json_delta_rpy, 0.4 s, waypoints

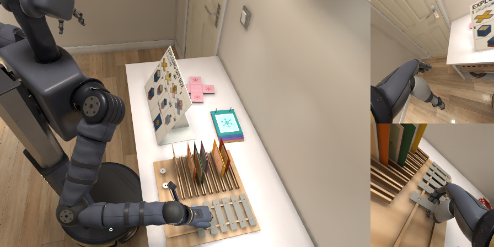R 138 -606 25, 3 -2 -100, 82 -57 3, 22, tips 15 29 124, 24 66 125, 7 66 125, -9 40 59, -21 40 53. L 317 374 342, 0 0 -100, -100 0 0, 96, tips 15 12 123, 21 -106 124, 4 -106 125, -13 -107 122, -28 -104 102. Base. Camera -168 -729 1002, 50 38 -78, 66 -75 6

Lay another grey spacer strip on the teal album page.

{"right": {"position": {"x": 5.5, "y": -3.2, "z": 12.4}, "rotation": {"roll": 0.1, "pitch": 0.0, "yaw": -0.1}, "grip": 0.07, "thumb": {"thumb_x": 0.7, "thumb_y": 8.5, "thumb_z": -2.2}, "index": {"index_x": -0.6, "index_y": -4.4, "index_z": -1.0}, "middle": {"middle_x": -0.2, "middle_y": -3.4, "middle_z": -1.4}, "ring": {"ring_x": -1.0, "ring_y": 1.0, "ring_z": -2.0}, "little": {"little_x": 0.0, "little_y": 1.0, "little_z": -1.0}}}
